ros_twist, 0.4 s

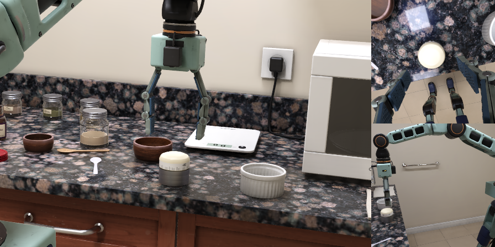R 696 -72 119, -1 0 -100, 0 -100 0, 90. Camera -457 -373 412, 95 23 -23, 25 -97 5

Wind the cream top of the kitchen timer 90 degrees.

twist: {linear: {x: 0.014, y: 0.003, z: -0.035}, angular: {x: 0.00, y: 0.01, z: 0.00}}
gripper: {position: 0.090}
